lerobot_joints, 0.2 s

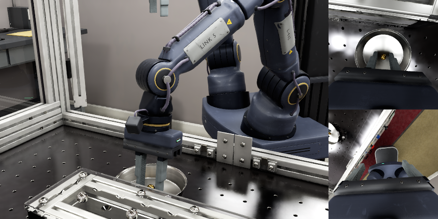R joints -54 31 -8 55 -10 108 45, 374 44 349, 0 0 -100, 0 -100 0, 110. L joints 14 28 -9 89 -24 49 37, 498 429 33, 12 12 -98, 72 -69 0, 34. Torso joints 455. Camera 642 1082 432, -25 -91 -33, -96 27 -1
{"right_j1.pos": -54.3, "right_j2.pos": 31.3, "right_j3.pos": -8.0, "right_j4.pos": 55.5, "right_j5.pos": -9.9, "right_j6.pos": 108.1, "right_j7.pos": 44.9, "right_grip.pos": 100, "left_j1.pos": 14.1, "left_j2.pos": 28.1, "left_j3.pos": -8.9, "left_j4.pos": 88.6, "left_j5.pos": -24.4, "left_j6.pos": 48.9, "left_j7.pos": 37.3, "left_grip.pos": 31, "t1.pos": 455.0}

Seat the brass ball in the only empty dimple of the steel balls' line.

{"right_j1.pos": -54.3, "right_j2.pos": 31.3, "right_j3.pos": -8.0, "right_j4.pos": 55.5, "right_j5.pos": -9.9, "right_j6.pos": 108.1, "right_j7.pos": 44.9, "right_grip.pos": 100, "left_j1.pos": 14.0, "left_j2.pos": 28.0, "left_j3.pos": -9.0, "left_j4.pos": 88.8, "left_j5.pos": -24.4, "left_j6.pos": 48.8, "left_j7.pos": 37.4, "left_grip.pos": 12, "t1.pos": 455.0}
